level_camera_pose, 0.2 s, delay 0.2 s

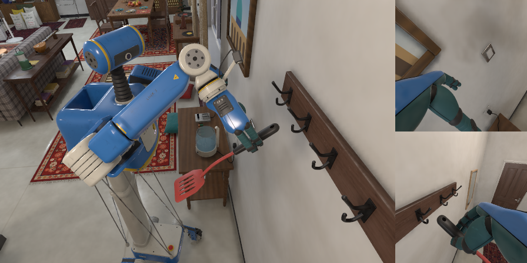R 119 390 420, 57 82 7, 11 1 -99, 18, tips 15 29 124, 21 62 125, 4 62 125. L 78 755 1294, 0 100 0, -99 0 15, 96, tips 15 12 123, 21 -106 124, 4 -106 125. Base. Camera 1518, -3 65 76, 100 4 0
R530597355557582507511501401018t500500500i500500500m500500500 L520689573500600500401500515096t500500500i500500500m500500500 B500500500

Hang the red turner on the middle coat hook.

R535596351558581507510501401003t504529489i500483494m500490496 L520689574
